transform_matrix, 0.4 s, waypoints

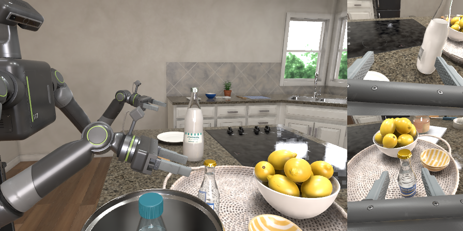R 616 -414 1083, 94 -8 -34, -9 -100 0, 57. L 613 183 1127, 88 -42 -21, -43 -91 0, 110. Camera 519 -894 1308, 15 97 -21, 99 -15 0
right matrix: 0.337 -0.086 0.937 0.616 -0.025 -0.996 -0.083 -0.414 0.941 0.005 -0.338 1.083; gripper: 0.057
left matrix: 0.191 -0.425 0.885 0.613 -0.091 -0.905 -0.416 0.183 0.977 -0.001 -0.212 1.127; gripper: 0.110

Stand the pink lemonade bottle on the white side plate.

right matrix: 0.337 -0.086 0.938 0.616 -0.025 -0.996 -0.083 -0.414 0.941 0.005 -0.338 1.083
left matrix: 0.141 -0.571 0.809 0.673 -0.100 -0.821 -0.562 0.048 0.985 -0.001 -0.173 1.075
